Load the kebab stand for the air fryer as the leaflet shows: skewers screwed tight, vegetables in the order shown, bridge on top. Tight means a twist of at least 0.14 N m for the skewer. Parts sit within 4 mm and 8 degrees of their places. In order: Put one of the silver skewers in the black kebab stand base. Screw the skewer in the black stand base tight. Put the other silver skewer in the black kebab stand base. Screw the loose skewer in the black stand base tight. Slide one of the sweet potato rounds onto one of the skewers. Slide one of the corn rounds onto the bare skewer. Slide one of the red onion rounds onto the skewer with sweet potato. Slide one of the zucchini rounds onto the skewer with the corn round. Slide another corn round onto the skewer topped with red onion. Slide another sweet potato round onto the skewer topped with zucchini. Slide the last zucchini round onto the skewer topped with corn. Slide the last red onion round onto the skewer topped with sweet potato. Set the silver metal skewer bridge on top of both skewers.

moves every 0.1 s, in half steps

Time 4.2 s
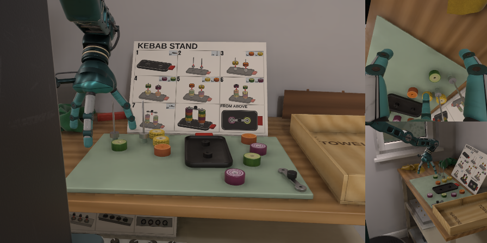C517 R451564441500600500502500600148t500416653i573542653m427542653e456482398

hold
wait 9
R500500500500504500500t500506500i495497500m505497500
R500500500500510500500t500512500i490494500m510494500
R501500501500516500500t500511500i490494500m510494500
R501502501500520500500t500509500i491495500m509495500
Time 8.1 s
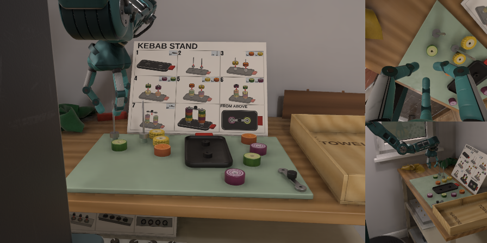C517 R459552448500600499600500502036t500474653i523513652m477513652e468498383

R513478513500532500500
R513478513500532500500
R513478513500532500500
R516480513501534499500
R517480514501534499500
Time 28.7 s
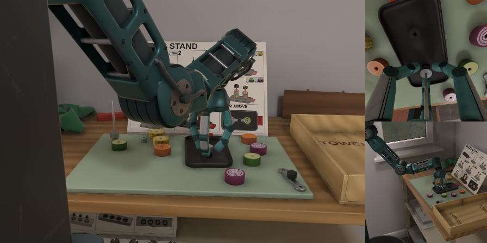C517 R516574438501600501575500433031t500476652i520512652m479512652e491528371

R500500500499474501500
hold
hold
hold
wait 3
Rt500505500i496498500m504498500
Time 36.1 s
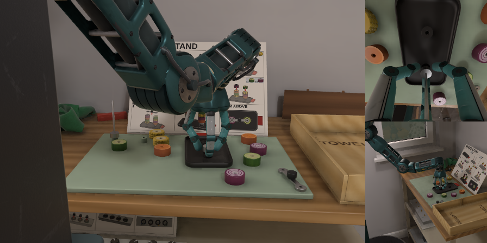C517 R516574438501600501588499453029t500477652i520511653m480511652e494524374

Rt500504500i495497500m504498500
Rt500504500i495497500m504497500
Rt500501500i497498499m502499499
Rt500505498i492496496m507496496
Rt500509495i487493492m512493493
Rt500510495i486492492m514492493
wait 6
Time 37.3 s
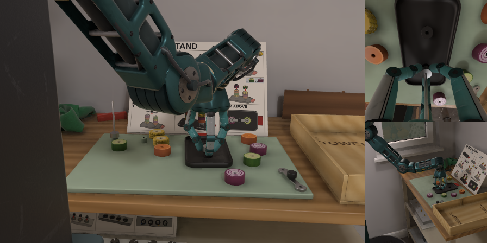C517 R516574438501600501588499453020t500481652i515509652m484509652e494524374

R500500500500514500500
R500500500500538500500
R499500499500558500500
R499500499500566500500
R499500499501566501500
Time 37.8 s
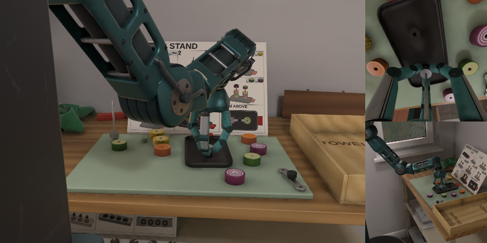C517 R516574438501600500567499425020t500481652i515509652m484509652e490529370

R500500500501564501500
R500500500500564500500
R499500499500566500500
R499500499501566501500
R500500500501552501500
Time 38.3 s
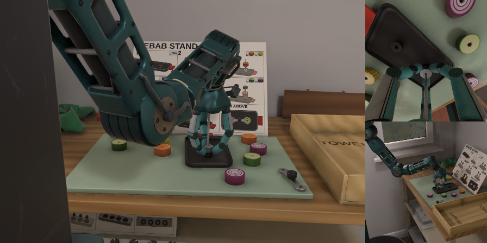C517 R516574437501600500515500401020t500481652i515509652m484509652e485534365

R500500500500526500500
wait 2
R500500500500500500500t500507497i490494495m510494495
Rt500502499i497498498m503498498
Rt500499500i501500500m499500500
Rt500499500
Rt500498500i501501500m499501500
Rt500498500i502501500m498501500
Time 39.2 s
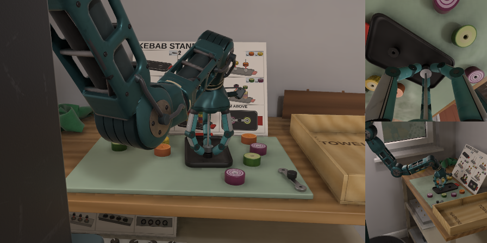C517 R516574437501600500503500400024t500479652i517510653m482510652e484534365

Rt500497500i503502500m497502500
Rt500499500m498501500
Rt500499500i503502500
Rt500499500
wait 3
R500500500
R501498499m499500500
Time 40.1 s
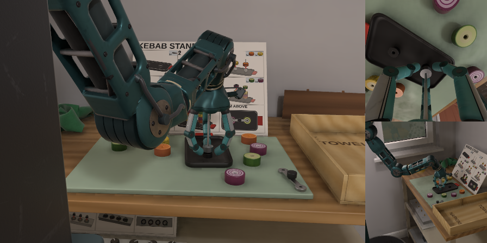C517 R516574437501600500503500400031t500476652i521512653m480512652e484534365

hold
hold
hold
R499500501500486500500
R499500501500462500500
R499500501500442500500
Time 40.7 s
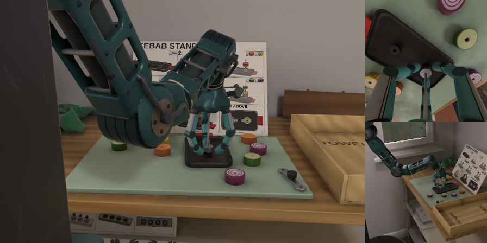C517 R516574437501600500515500401031t500476652i521512653m479512652e485534365

R500500500500436500500
R500500500500434500500
R500500500499434499500
R501500501499436499500
R501500501500436500500
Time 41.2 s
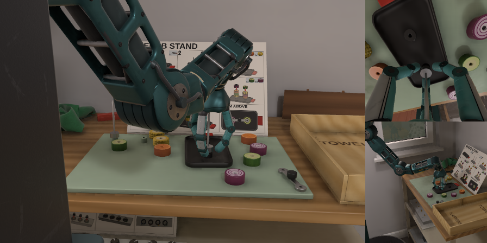C517 R516574437502600500566499425031t500476652i521512653m479512652e490529370

R500500500500434500500
R500500500499448501500
R499500501499474501500
hold
R499500499500500500500
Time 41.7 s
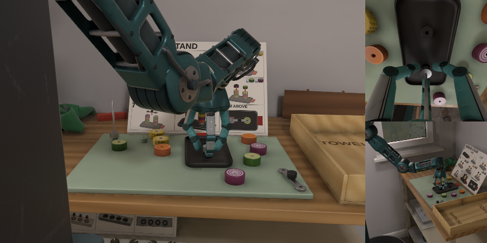C517 R516574438501600501588499453031t500476652i521512653m479512652e494524375

hold
hold
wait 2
Rt500504500i495497500m504497500
hold
Rt500504500i495497500m504497500
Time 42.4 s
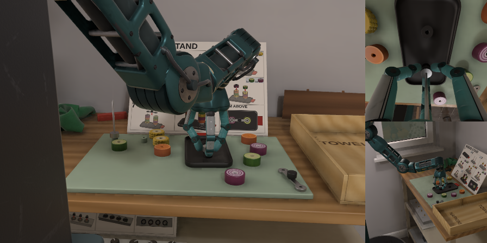C517 R516574438501600501588499453024t500480652i517510653m482510653e494524375

Rt500504500i495497500m505497500
Rt500499500i499500499
Rt500503498i494497497m505497497
Rt500507496i489494494m510494494
Rt500508497
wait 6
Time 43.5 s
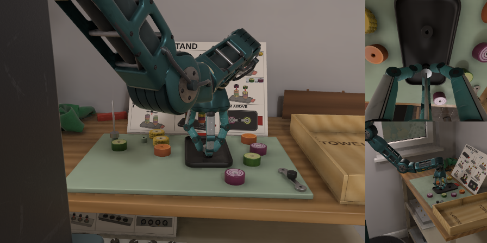C517 R516574438501600501588499453020t500481652i516509652m484509652e494524374

R500498500500514500500
R500498500500538500500
R500500500500558500500
R500500500500564500500
R500500500500566500500
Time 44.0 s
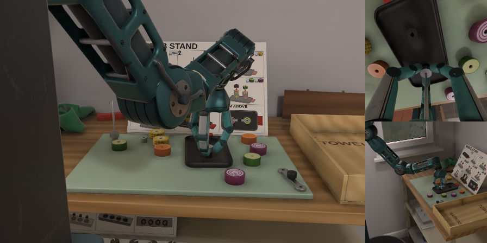C517 R516574437501600500562499422020t500481652i516509652m484509652e491529370

R500500500500566500500
R500500500503566500500
R500500500503564500500
R500498500500564500500
R499500501500552500500
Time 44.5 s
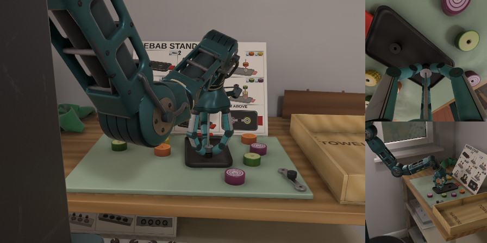C517 R516574437500600500510500400020t500481652i516509652m484509652e485534365

hold
hold
R500498500500500500500t500508497i488493494m511494494
hold
Rt500508496
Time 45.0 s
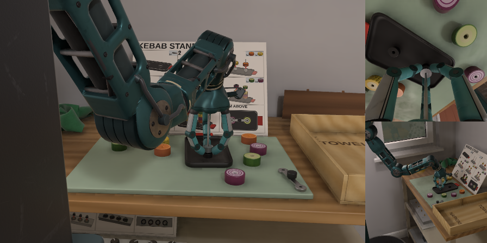C517 R516574437501600500503500400020t500481652i516509652m484509652e483534365

R500500500t500504498i494496497m506497497
Rt500499500i500500501m500500501
Ri501501500m499500500
Rt500498500i501501500m499501500
Rt500498500i502501499m498501499
Rt500497500i502501500
Rt500498500i502501500m498501500
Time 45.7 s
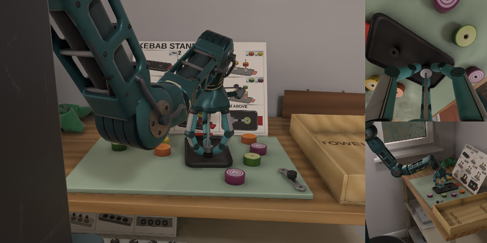C517 R516574437501600500503500400027t500477652i519511653m482511652e484534365

Ri503501500m498501500
Rm498501500
Rt500499500
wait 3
R500500500500486500500
R500500500500462500500
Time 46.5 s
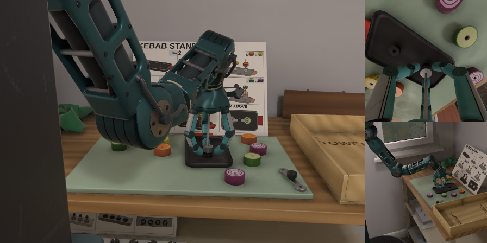C517 R516574437501600500510500400031t500476652i521512653m479512652e484534365

R500500500499442499500
R500500500499436499500
R501500501500434500500
R501500501500434500500
R500500500500434500500
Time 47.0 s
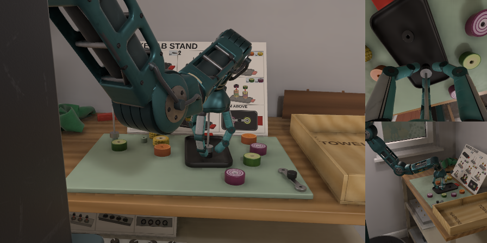C517 R516574438502600501562499422031t500476652i521512653m479512652e489530369

R500500500500436500500
R500500500499436501500
R499500501499448501500
hold
R500500500500494500500
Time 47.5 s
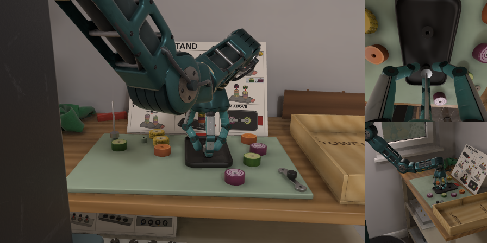C517 R516574438501600501588499453031t500476652i521512653m479512652e494524374

R500500500
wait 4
Rt500504500i495497500m504498500
hold
Rt500504500m504498500
Rt500504500i495497500m504498500
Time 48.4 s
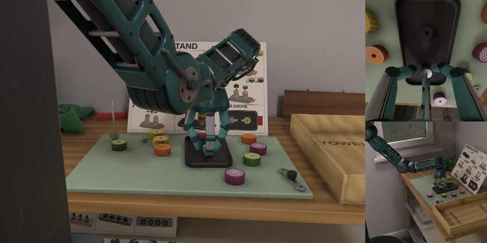C517 R516574438501600501588499452023t500480652i517510653m482510652e494524374

Rt500504500i499500500m501500500
Rt500501500i497498499m502499499
Rt500505497i492495495m508496496
Rt500509495i487492492m513493493
Rt500510495i485491492m514492493
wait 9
R500498500500512500500
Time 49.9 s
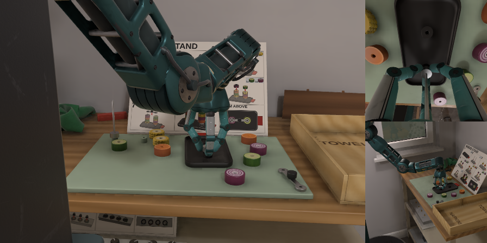C517 R516574438501600501588499452020t500482652i515509652m484509652e494524375

R500500500500538500500
R500500500500558500500
R500498500500566500500
R500500500500566500500
R500500500501566501500
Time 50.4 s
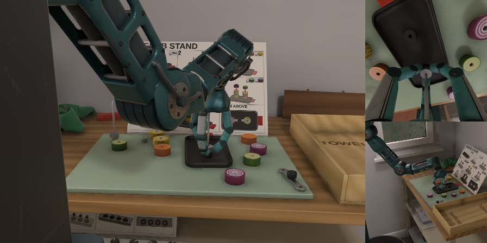C517 R516574438501600500557499418019t500482652i515509652m484509652e489530369

R500500500501564501500
R500500500500564500500
R500500500500566500500
R500500500501552499500
R500498500501526499500
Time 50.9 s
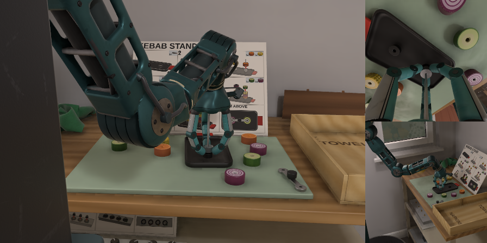C517 R516574437501600500506500400019t500482652i515509652m484509652e484534365

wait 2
R500500500500500500500t500507497i490494495m510494495
Rt500502499i496498498m504498498
Rt500499500i501500500m499500500
Rt500499500i501501500
Rt500498500i501501500m499501500
Rt500498500i502501500m498501500
Rt500497500i502501500m497501500
Rt500499500
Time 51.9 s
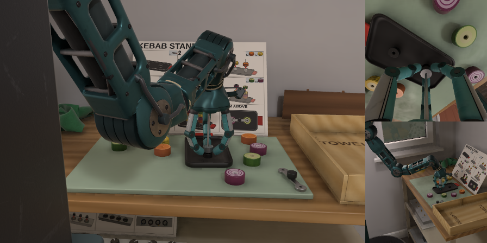C517 R516574438501600500503500400027t500478652i519511653m480511653e484534365

Rt500499500i502501500
Rt500499500i502501500
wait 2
Rt500499501
hold
Rt500499500
R500500500500496500500
R500500500500474500500
R500500500500450500500
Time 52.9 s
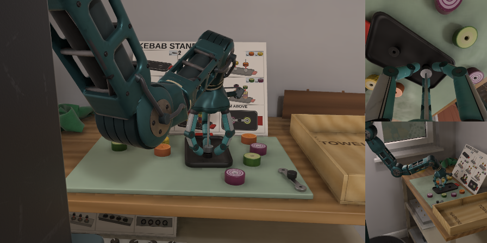C517 R516574437501600500510500400031t500476652i521512653m479512653e484534365

R500500500500438500500
R501500499500436500500
R501500499500434500500
R500500500500434500500
R500500500499436499500
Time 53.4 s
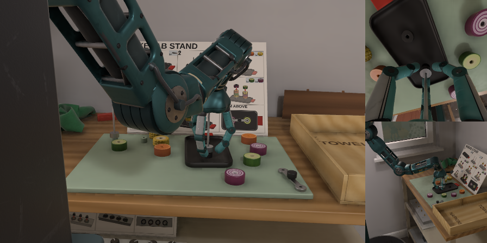C517 R516574437501600501562500422031t500476652i521512653m479512653e490530369

R500500500499436499500
R500500500500438500500
R499500501500460500500
R499500501500484500500
hold
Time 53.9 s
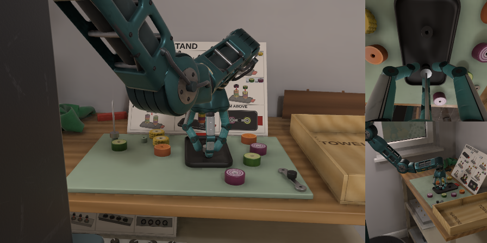C517 R516574438502600501588499453031t500476652i521512653m479512653e493525374

hold
hold
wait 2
Rt500505500i495497500m505497500
hold
Rt500505500i495497500m505497500
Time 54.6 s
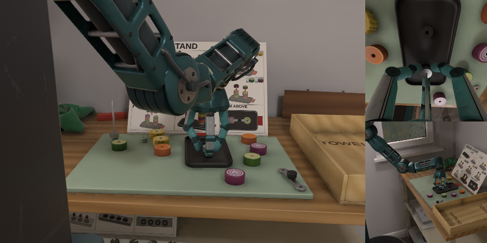C517 R516574438502600501588499453023t500480652i517510653m483510653e493525374

Rt500505500i495497499m505497499
Rt500501499i497498498m503498498
Rt500505498i492495496m508495496
Rt500509496i487492493m513493493
R500500500t500511495i485491492m515492492
Rt500510495
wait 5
R500500500500514500500
R500500500500538500500
